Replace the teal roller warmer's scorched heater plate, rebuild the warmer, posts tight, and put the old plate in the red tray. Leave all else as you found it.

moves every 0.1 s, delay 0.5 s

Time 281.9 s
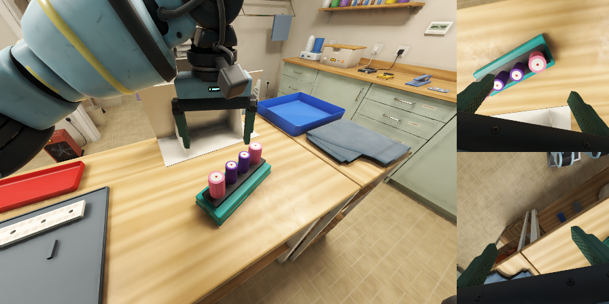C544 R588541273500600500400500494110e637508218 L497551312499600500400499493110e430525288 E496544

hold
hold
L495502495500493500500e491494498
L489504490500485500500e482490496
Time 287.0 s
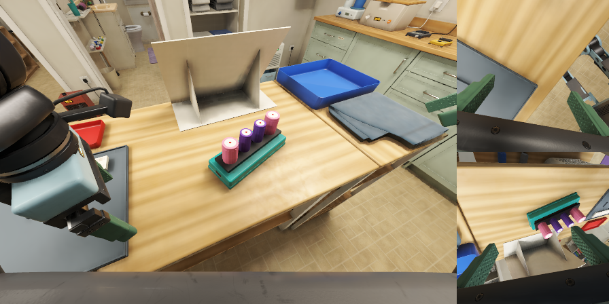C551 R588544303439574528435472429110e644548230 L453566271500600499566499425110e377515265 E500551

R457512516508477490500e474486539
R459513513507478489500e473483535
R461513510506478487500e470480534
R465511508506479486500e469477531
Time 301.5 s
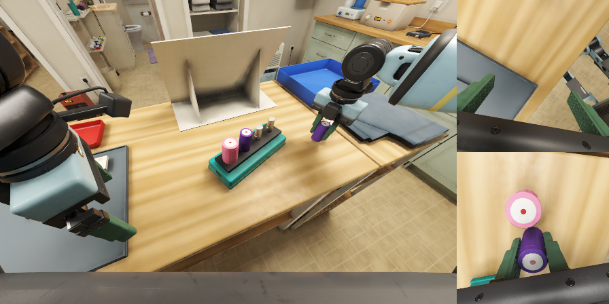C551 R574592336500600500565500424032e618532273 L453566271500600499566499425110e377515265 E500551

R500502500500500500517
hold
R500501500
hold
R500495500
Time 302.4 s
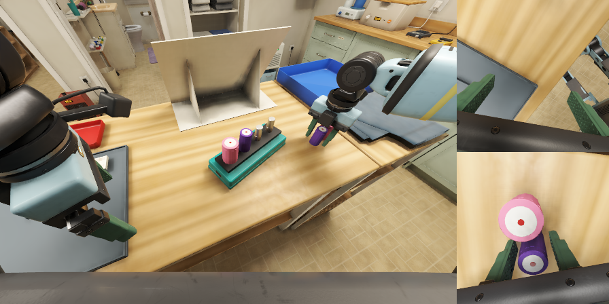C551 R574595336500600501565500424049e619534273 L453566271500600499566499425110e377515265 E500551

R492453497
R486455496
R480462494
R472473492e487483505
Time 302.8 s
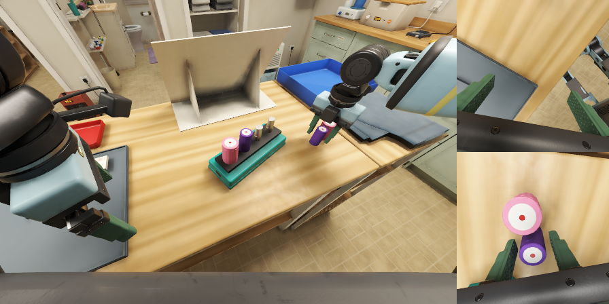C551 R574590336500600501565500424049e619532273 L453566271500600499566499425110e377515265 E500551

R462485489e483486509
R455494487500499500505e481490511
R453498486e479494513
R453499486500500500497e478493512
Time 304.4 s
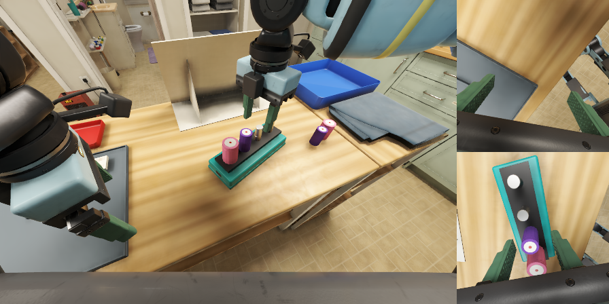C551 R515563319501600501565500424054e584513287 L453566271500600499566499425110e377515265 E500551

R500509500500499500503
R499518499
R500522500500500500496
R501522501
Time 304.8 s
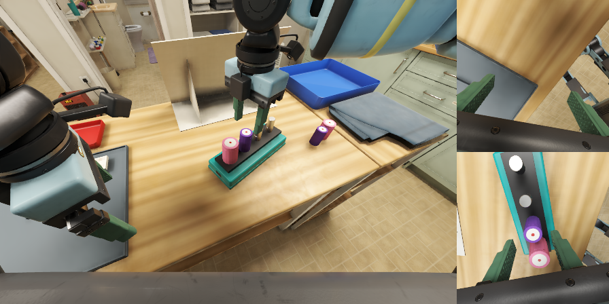C551 R512563318500600501565500424054e583512287 L453566271500600499566499425110e377515265 E500551

R501523501e500508503
R500522500
R499519500
R499515500
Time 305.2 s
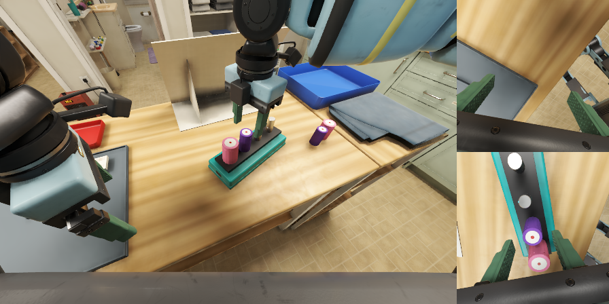C551 R512567318500600501566500425057e583514288 L453566271500600499566499425110e377515265 E500551

R500508500
hold
R500500500
R500500500500500500474
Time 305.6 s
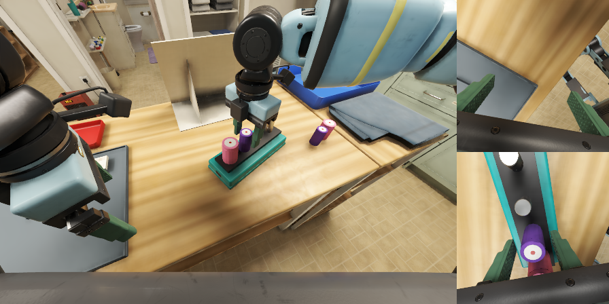C551 R512577318500600501566500425053e584519289 L453566271500600499566499425110e377515265 E500551

hold
hold
hold
R500499500
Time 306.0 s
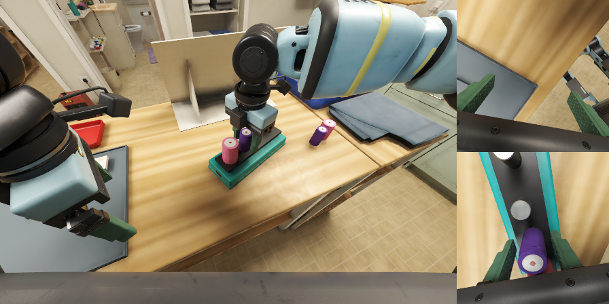C551 R512580318500600501566500425053e584520290 L453566271500600499566499425110e377515265 E500551

R500493500
R500486500500500500494
R500476499
R500471499e498486496
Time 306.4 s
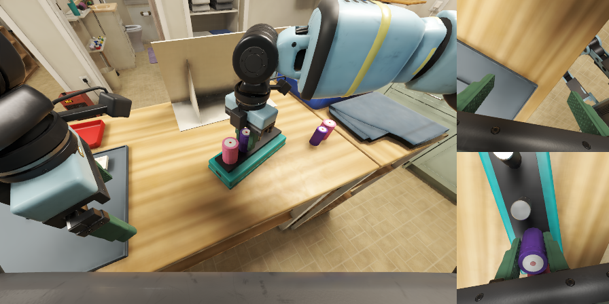C551 R512581318500600501566500425032e584521290 L453566271500600499566499425110e377515265 E500551

R499473499e498485495
R499482500
R500491500
hold
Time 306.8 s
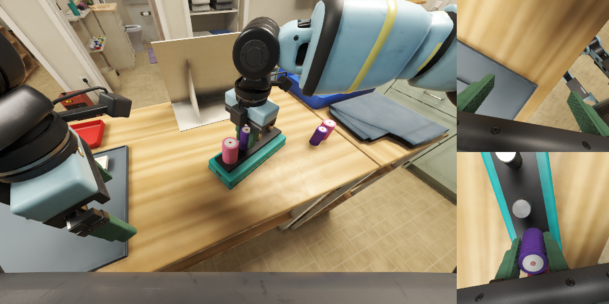C551 R512578318500600501566500425032e584519289 L453566271500600499566499425110e377515265 E500551

hold
R500500500
R501500500
R507500502
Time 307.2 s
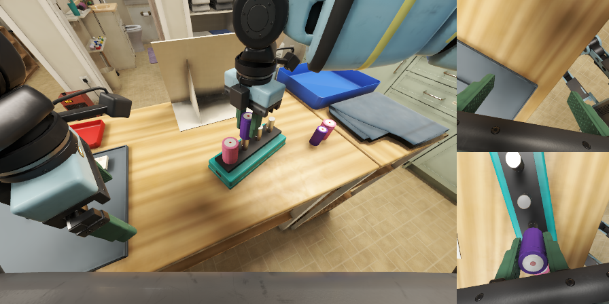C551 R512567318500600501566500425032e583514288 L453566271500600499566499425110e377515265 E500551

R517500504
R532500506
R544500509e534503489
R550500510e536503486
R551500510e535505485
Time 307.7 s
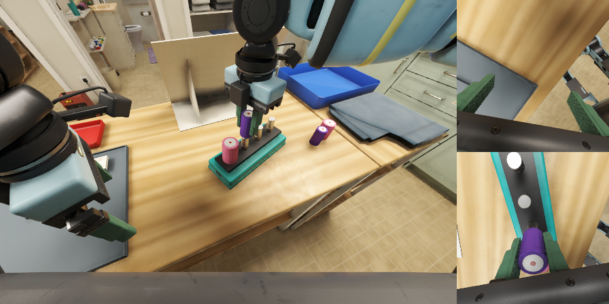C551 R512566318500600501566500425032e583514288 L453566271500600499566499425110e377515265 E500551

R551500510e534508484
R551500511e531506483
R549503511
R544506511500501500500
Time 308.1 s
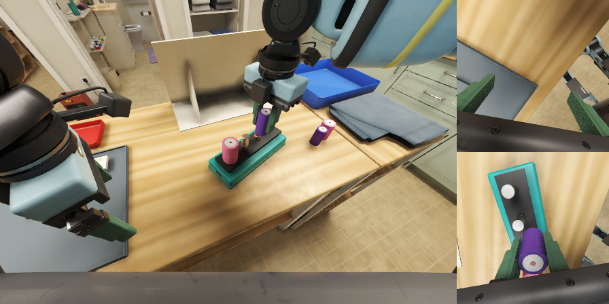C551 R525566320500600501566501425032e593515285 L453566271500600499566499425110e377515265 E500551

R535518509
R526530507
R518542505500500499500e509515497
R513547504
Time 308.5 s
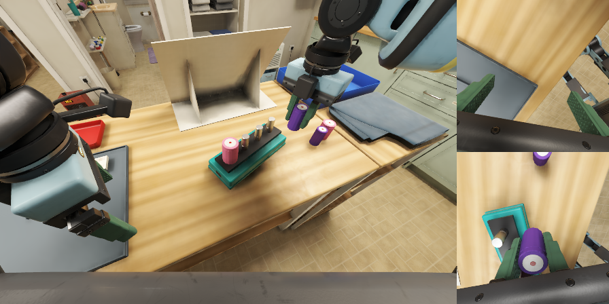C551 R547567325500600501566500425032e608518278 L453566271500600499566499425110e377515265 E500551

R509542502
R507534501
R503522501
R501513500
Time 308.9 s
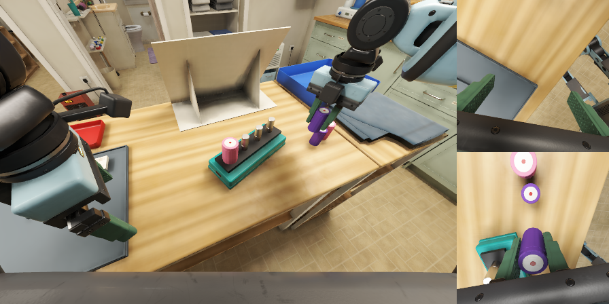C551 R563576329500600500565500424032e617526273 L453566271500600499566499425110e377515265 E500551

R500505500
hold
hold
R500500500500500500517
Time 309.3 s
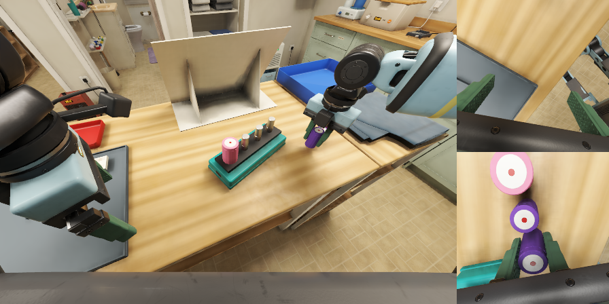C551 R567592329501600500565500424032e619531273 L453566271500600499566499425110e377515265 E500551

hold
hold
hold
R500496500
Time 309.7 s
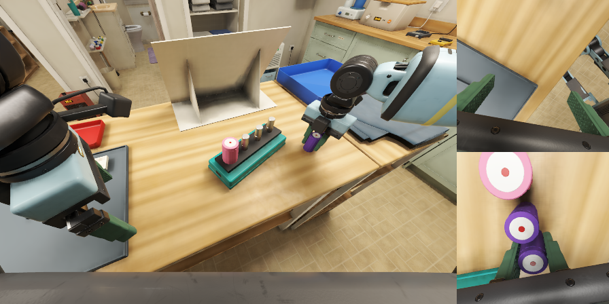C551 R567595330501600501565500424032e619533273 L453566271500600499566499425110e377515265 E500551

R500488500
R500476501
R499464501e498483498
R496456499500500500508e496478498
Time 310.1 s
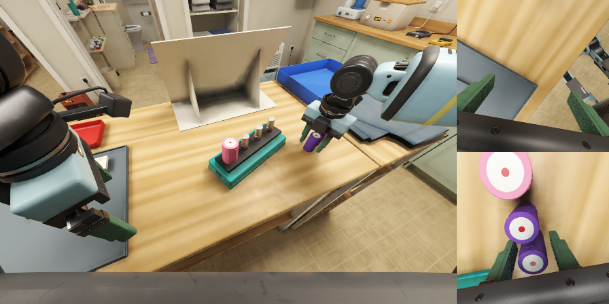C551 R567595330501600501565500424049e619533273 L453566271500600499566499425110e377515265 E500551

R491452498e493478500
R484456495500500500509e490482503
R477463493e487482505
R469476489e484486508
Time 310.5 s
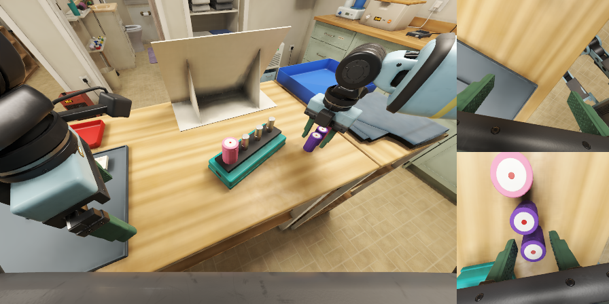C551 R567586330500600501565500424049e619529272 L453566271500600499566499425110e377515265 E500551

R460487486e481487510
R455496484
R452499483
R450501483
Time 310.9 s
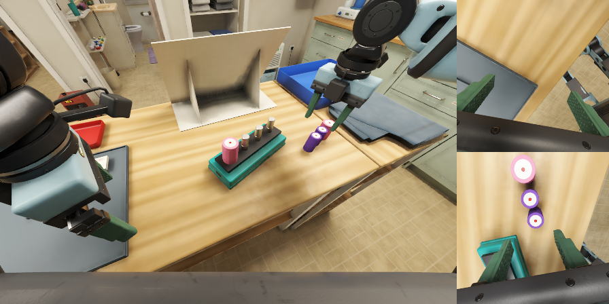C551 R562569328500600501565501424062e616522272 L453566271500600499566499425110e377515265 E500551

R450500484e468490514
R450500485e466490513
R451500485e464491512
R451501484
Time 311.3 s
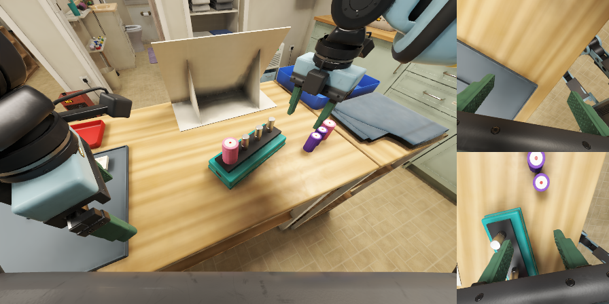C551 R542564322501600501565500424062e606516278 L453566271500600499566499425110e377515265 E500551

R452500485
R459500488
R471501491
R484501495e486496501
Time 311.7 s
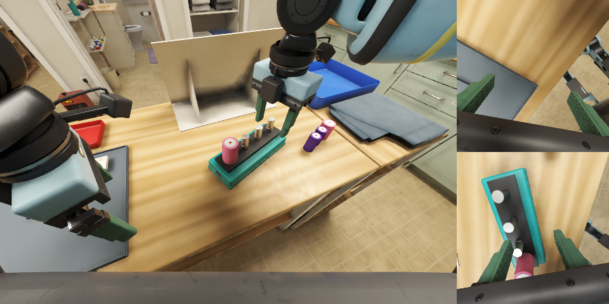C551 R523564316501600501565500424062e595513283 L453566271500600499566499425110e377515265 E500551

R494500498
hold
hold
R500508500500499500503
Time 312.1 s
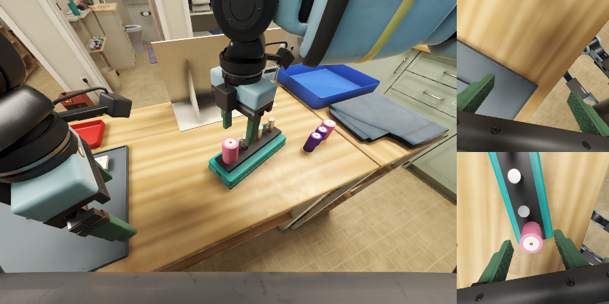C551 R505564310501600501565500424062e579511288 L453566271500600499566499425110e377515265 E500551

R499516500
R500522499500500500496
R500523499
R500522500
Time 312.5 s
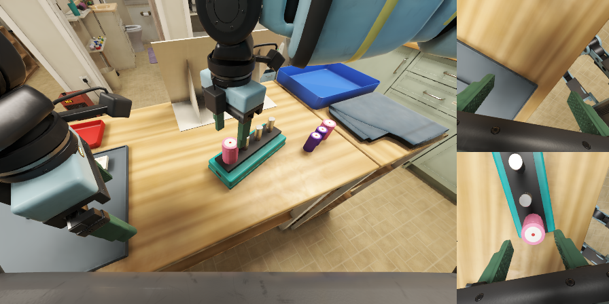C551 R502564309500600501565500424062e576510288 L453566271500600499566499425110e377515265 E500551

R500521500
R500517500e500506502
R501513500e500503501
R501507500
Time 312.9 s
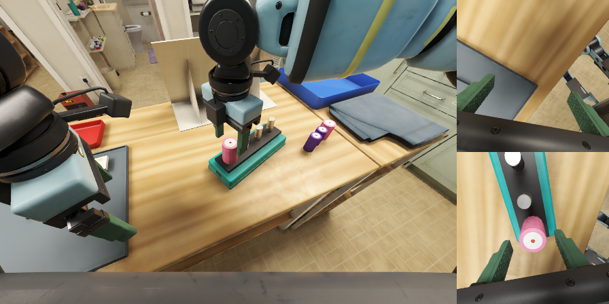C551 R502571309500600501566500424061e576513289 L453566271500600499566499425110e377515265 E500551

hold
R500500500
R500500500500500500474
hold
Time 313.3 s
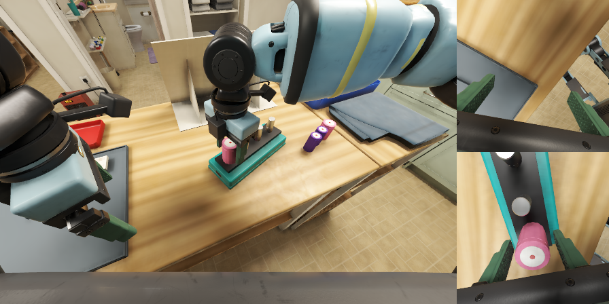C551 R502579309500600501566500425061e576517291 L453566271500600499566499425110e377515265 E500551

R500500500
hold
R500498500
R499493500500500500494
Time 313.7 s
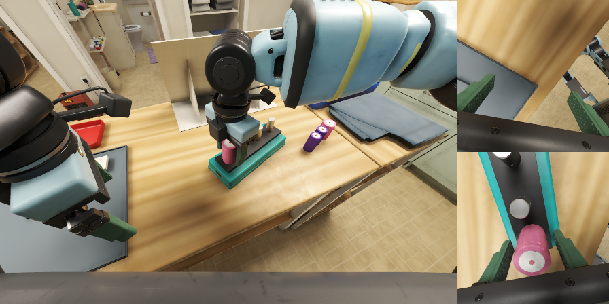C551 R502580309500600501566500424054e576518291 L453566271500600499566499425110e377515265 E500551

R499486501
R499477501
R499471500
R499474500e498486495
R499481500
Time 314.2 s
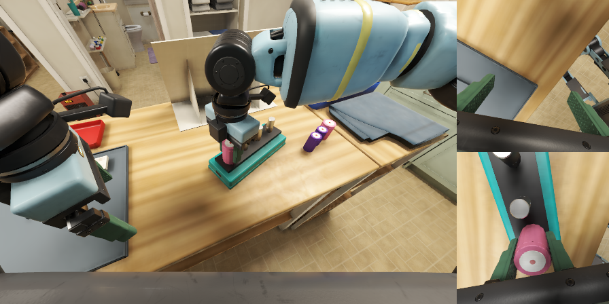C551 R502580309500600501566500424040e576517290 L453566271500600499566499425110e377515265 E500551

R499490500
hold
hold
R508500502
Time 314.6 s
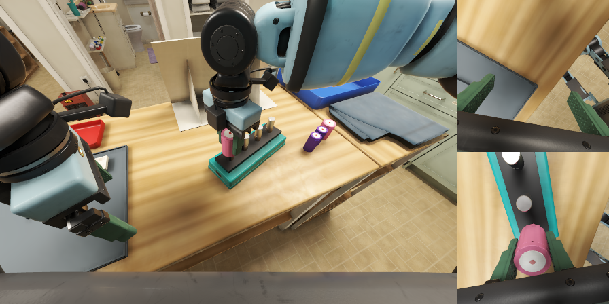C551 R501571309500600501565500424040e576514289 L453566271500600499566499425110e377515265 E500551

R518499504
R532499507
R543500510e536502491
R549500511e540503488
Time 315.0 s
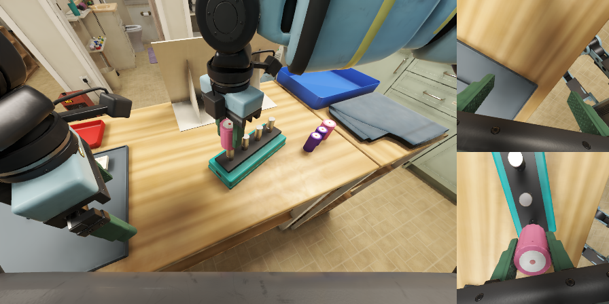C551 R501566309500600501566500425040e575511288 L453566271500600499566499425110e377515265 E500551

R551500512e540506487
R552500512e539507485
R553500512e537507483
R552502512e534509483
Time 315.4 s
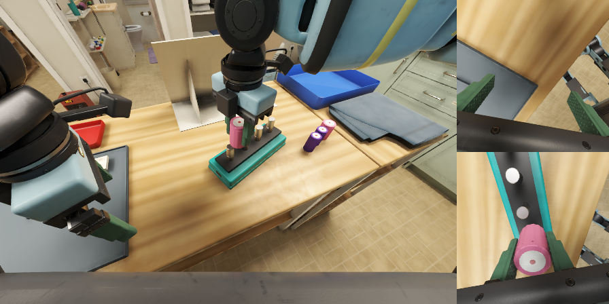C551 R509566311500600501566501425040e582513287 L453566271500600499566499425110e377515265 E500551

R548507512e530511484
R540518510e525514487
R532529508e519516491
R523540506
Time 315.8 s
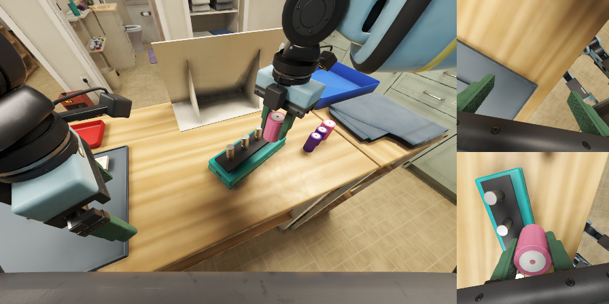C551 R533566316500600501566501425040e603516279 L453566271500600499566499425110e377515265 E500551

R515547504500501500500
R509544503
R506534502
R503522501
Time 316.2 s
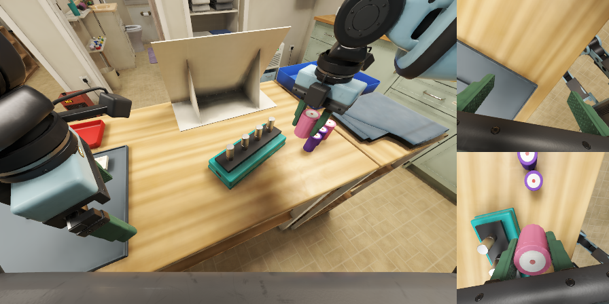C551 R552571321500600501566500425040e615521274 L453566271500600499566499425110e377515265 E500551

R501513500e500501500
R500506500e500500500
hold
hold
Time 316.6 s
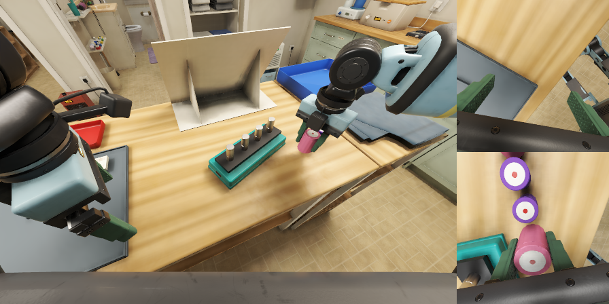C551 R558588322500600500565500424040e617529273 L453566271500600499566499425110e377515265 E500551

hold
R500500500500500500517
hold
hold
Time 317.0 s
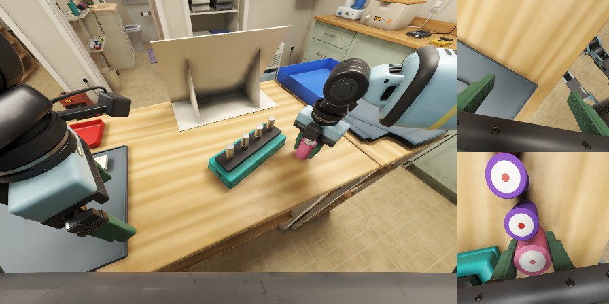C551 R559594322500600501565500424040e618531273 L453565271500600499566499425110e377515265 E500551

hold
R500499500
R500491499
R501482499
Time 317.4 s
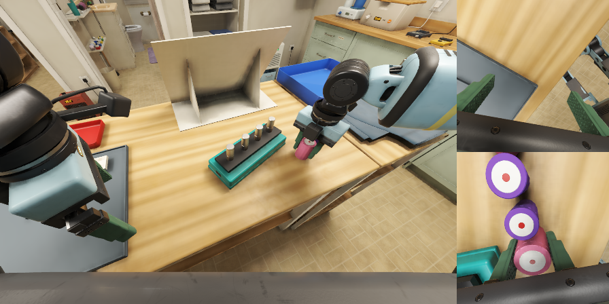C551 R559594322500600501565500424048e618531273 L453565271500600499566499425110e377515265 E500551

R500472500500504500503
R499466501500509500493e497482498
R498470502500521500500
R497478502499534500493
R497484502499541500500
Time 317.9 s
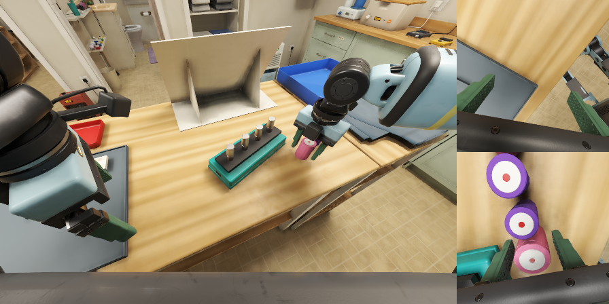C551 R559593322500600501565500424057e618531273 L453566271500600499566499425110e377515265 E500551

R496485502500542500496e494488501
R495486502500542500500e493486501
R495487503500542500496e493487501
R494489504500543500500
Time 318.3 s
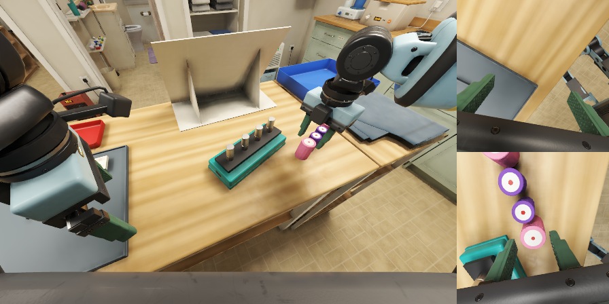C551 R559581323500600501552501415050e617525272 L453566271500600499566499425110e377515265 E500551

R493491504500543500500
R491492504500543500500
R490494505500543500500e488488504
R488496506500543500500
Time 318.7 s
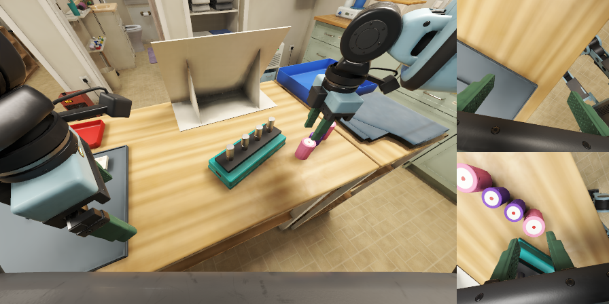C551 R557574323500600500493500400040e615520273 L453566271500600499566499425110e377515265 E500551

R487497506500542500503
R487499506500542500500
R487500507500543500495e485492506
R486501507500543500500e484490505
